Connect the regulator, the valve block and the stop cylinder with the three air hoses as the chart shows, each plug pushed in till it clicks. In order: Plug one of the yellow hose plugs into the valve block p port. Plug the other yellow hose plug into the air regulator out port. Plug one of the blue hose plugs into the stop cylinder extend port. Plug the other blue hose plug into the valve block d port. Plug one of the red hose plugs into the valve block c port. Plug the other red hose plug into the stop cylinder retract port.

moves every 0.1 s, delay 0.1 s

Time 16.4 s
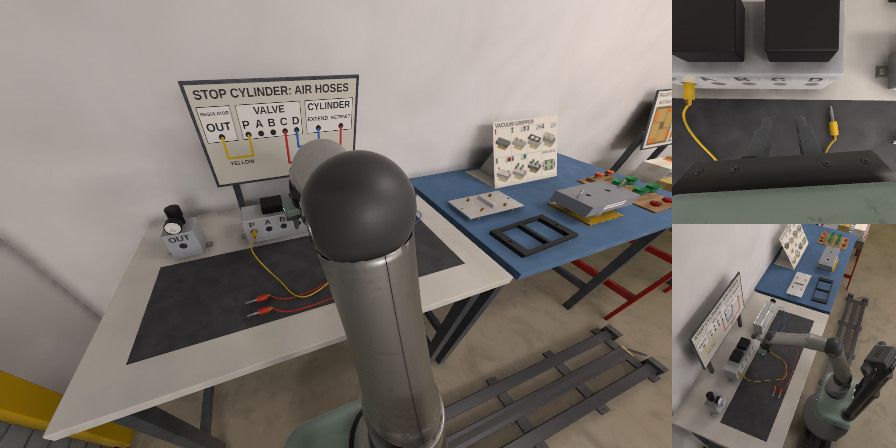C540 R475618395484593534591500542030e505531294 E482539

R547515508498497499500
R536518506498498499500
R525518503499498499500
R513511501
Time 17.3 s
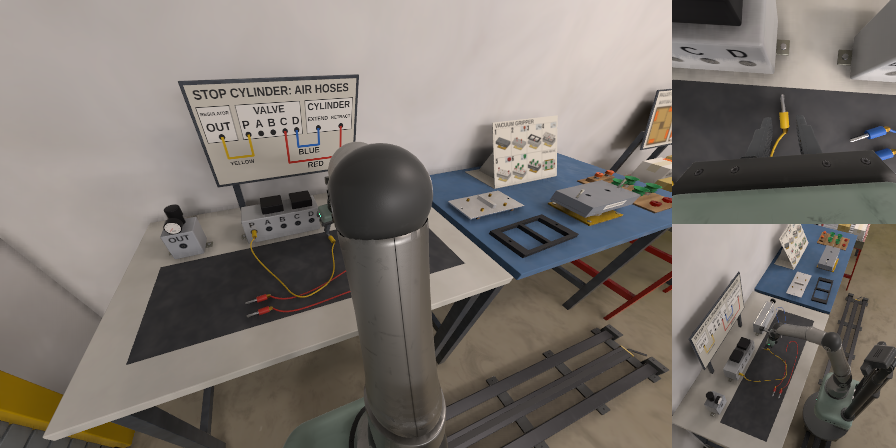C540 R496627399484594531588500547030e510531300 E482539

R500523500
R500526499
R500522499
R499513499
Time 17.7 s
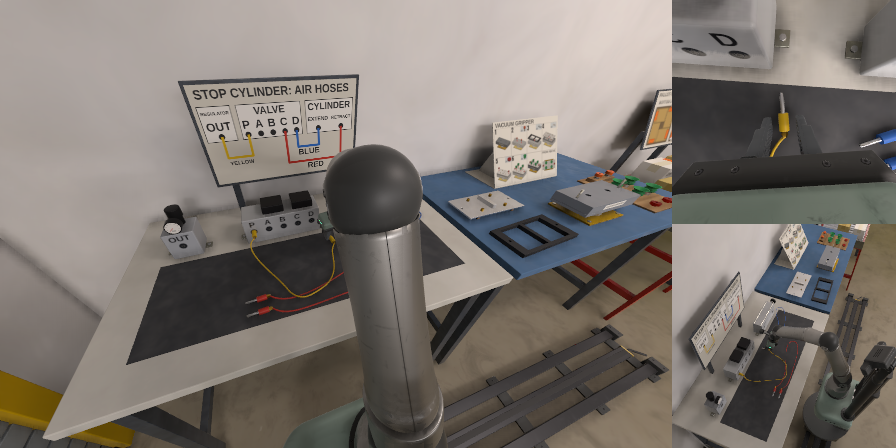C540 R496635399484594530588500547030e509533303 E482539

hold
hold
R500500500500500500469
hold
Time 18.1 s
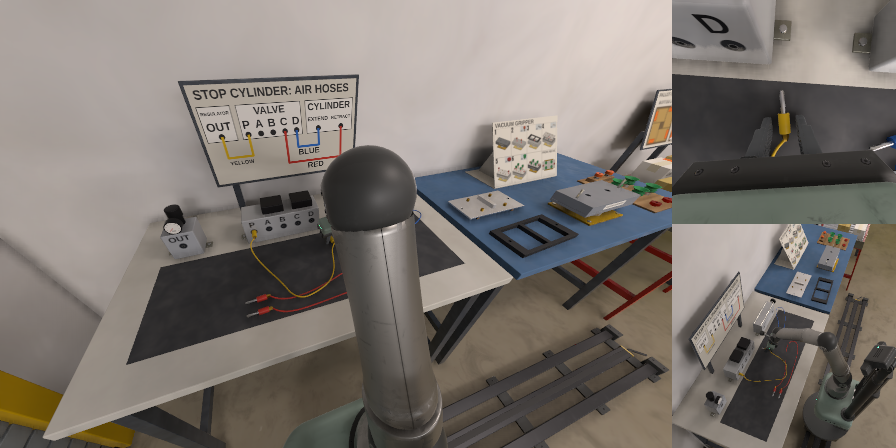C540 R495638398484594531588500547030e508534305 E482539

hold
hold
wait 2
R503482492
R503464483
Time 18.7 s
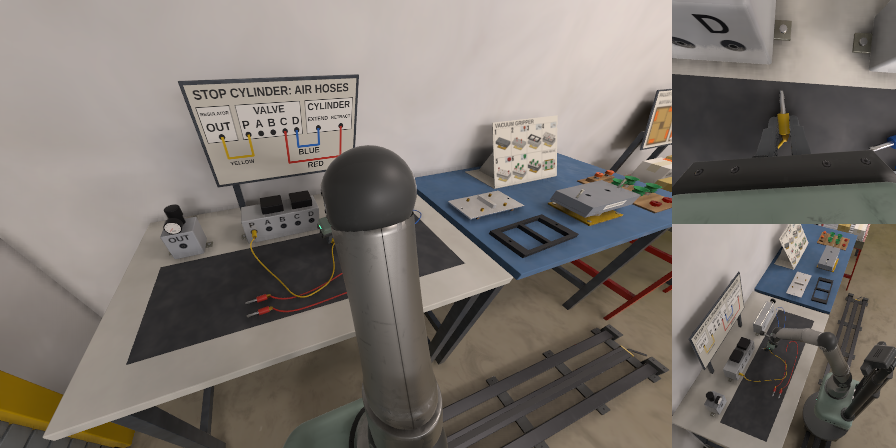C540 R495638398484594531588500547013e508534305 E482539

R489460477500501500500
R471470476
R455483477499502500500
R447495480
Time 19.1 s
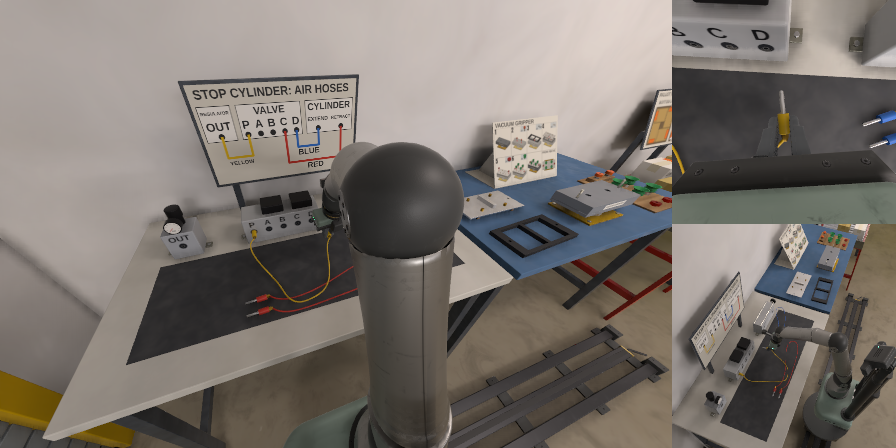C540 R490623389484594531589500546013e514528291 E482539

R442501482500502500500
R442500481500502500500e481503494
R442500482500502500500
R442501482500502500500
